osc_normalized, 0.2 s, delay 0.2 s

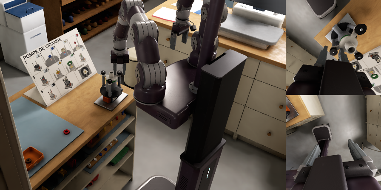R 278 -307 310, 0 0 -100, 0 -100 0, 94. L 444 -23 173, 0 0 -100, 67 74 0, 38. Base. Camera -576 998 1159, 50 -61 -62, -74 -67 6

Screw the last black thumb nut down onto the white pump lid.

[0.000, 0.000, 0.000, 0.000, 0.000, 0.000, -1.00, 0.000, 0.000, 0.000, 0.000, 0.000, 0.000, 0.99, 0.000, 0.000, 0.000]
